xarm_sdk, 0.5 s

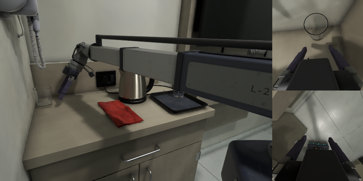R 784 65 14, 0 0 -100, 0 -100 0, 80. L 336 953 51, -38 38 -84, 71 71 0, 80. Camera -216 395 328, 90 29 -34, 32 -95 3
right.set_servo_cartesian([783.6, 64.9, 14.0, 179.9, 0.1, 0.0])
right.set_gripper_position(850)
left.set_servo_cartesian([336.4, 952.6, 50.7, -179.7, -32.8, 134.8])
left.set_gripper_position(850)

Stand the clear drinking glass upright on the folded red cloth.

right.set_servo_cartesian([783.7, 64.9, 14.1, 180.0, 0.0, 0.0])
left.set_servo_cartesian([333.5, 958.7, 51.7, -180.1, -33.0, 135.1])
